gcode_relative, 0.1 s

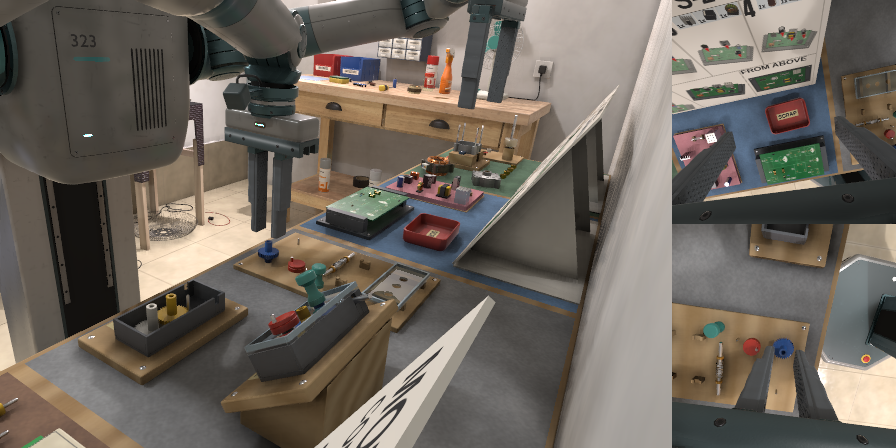R 386 52 68, 0 0 -100, -100 -6 0, 26. L 575 345 261, 0 0 -100, 0 -100 0, 128. Camera 820 -436 342, -50 78 -38, 82 57 8

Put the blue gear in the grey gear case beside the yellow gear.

T1 G91 G1 X1.1 Y-0.3 Z-7.8
